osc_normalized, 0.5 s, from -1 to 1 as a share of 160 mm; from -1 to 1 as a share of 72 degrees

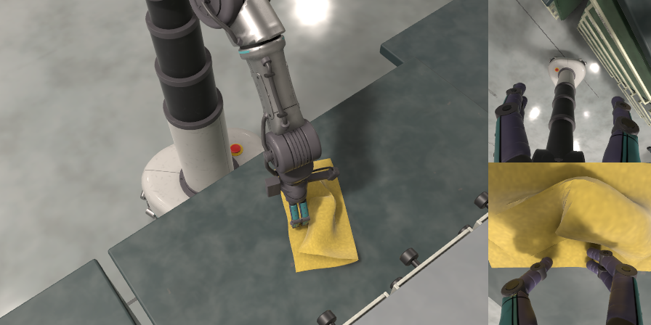R 312 -439 892, 0 -1 -100, 42 -91 1, 34, tips 0 -23 96, 8 23 97, -8 22 97. L 276 -9 1087, 0 0 -100, 0 -100 0, 83, tips 0 50 96, 8 -49 97, -8 -49 97. Camera 372 -890 1692, -16 55 -82, 98 17 -8

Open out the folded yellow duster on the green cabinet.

[-0.035, 0.035, 0.000, 0.001, 0.000, 0.280, 0.19, 0.000, 0.000, 0.000, 0.000, -0.009, -0.001, 0.000, 0.000, 0.000, 0.000, 0.000, 0.000, 0.000, 0.000, 0.000, -1.00, 0.000, 0.000, 0.000, 0.000, 0.000, 0.000, 0.000, 0.000, 0.000]
